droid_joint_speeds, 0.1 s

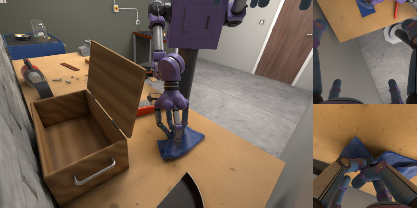R joints 31 -4 85 34 -110 -59, 749 -215 41, 43 5 -90, -9 100 1, 5, tips 0 -7 177, -23 0 138, 0 17 182, -68 0 179. L joints 116 -20 2 79 -158 156, 685 -7 500, 0 0 -100, -44 -90 0, 195, tips 0 110 179, 110 0 179, 0 -110 179, -110 0 179. Camera 1196 -324 478, -84 7 -54, 5 100 5

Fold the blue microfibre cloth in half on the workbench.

[-0.08, 0.01, 0.01, -0.05, 0.10, 0.02, 1.00, 0.000, 0.000, 0.000, 0.000, 0.000, 0.000, 0.000, 0.000, 0.000, 0.000, 0.000, 0.000, 0.01, 0.00, -0.01, -0.01, 0.02, -0.02, 0.00, 0.000, 0.000, 0.000, 0.000, 0.000, 0.000, 0.000, 0.000, 0.000, 0.000, 0.000, 0.000]
